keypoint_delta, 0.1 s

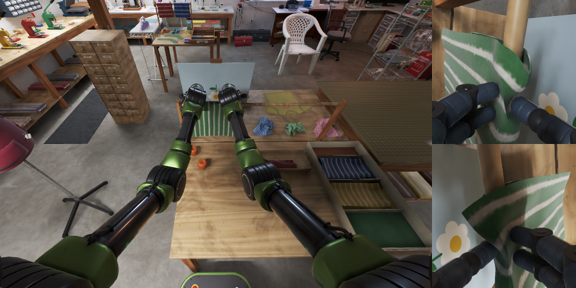R 62 537 773, 2 84 55, -4 55 -84, 12, tips 0 -15 145, 12 14 147, -12 15 147. L -93 537 771, -3 84 54, -5 -54 84, 11, tips 0 15 144, 12 -13 147, -12 -14 147. Base. Head 0 48. Camera 881, 0 74 67, 100 0 0

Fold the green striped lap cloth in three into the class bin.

R501500501499507489500494509t500505498i500494498m500494498 L499499501500507490499495508t500497500i500506498m500507497 B500500500 E499500
